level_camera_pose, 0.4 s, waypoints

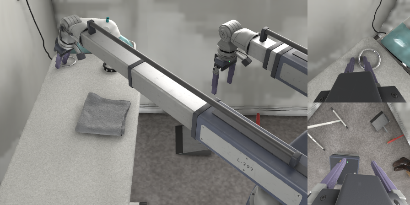R 250 892 1057, 0 100 0, 73 0 68, 80. L -379 866 1171, -37 89 28, 60 0 80, 26. Camera 1760, -1 68 73, 100 1 0
R562723514500600500573500568080 L405717543463589528560500580026

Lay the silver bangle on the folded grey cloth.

R563723514 L405717543464589528560500580000
